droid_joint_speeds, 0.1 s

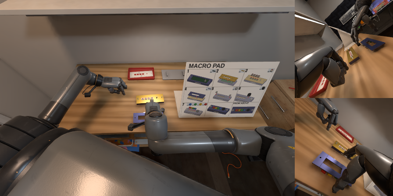R joints 54 27 -95 125 5 -87 93, 357 110 55, 9 2 -100, 92 38 9, 96, tips 17 -12 122, 29 105 124, 6 107 125, -13 40 67. L joints -16 41 15 114 99 -72 -64, 436 308 55, 19 -36 -91, -43 80 -41, 0, tips 23 -44 80, 23 -47 124, 6 -44 75, -13 -40 67. Torso joints 633. Head 22 56. Camera 116 27 595, 52 21 -83, 37 -93 0

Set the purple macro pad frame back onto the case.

[-0.01, -0.01, -0.01, -0.05, -0.02, 0.04, 0.00, 0.03, 0.000, 0.000, 0.000, 0.000, -0.009, 0.005, 0.000, 0.000, 0.000, 0.000, 0.000, 0.000, 0.00, 0.00, 0.00, 0.00, 0.00, 0.00, 0.00, 1.00, 0.000, 0.000, 0.000, 0.000, 0.000, 0.000, 0.000, 0.000, 0.000, 0.000, 0.000, 0.000, 0.000, 0.00, 0.00]
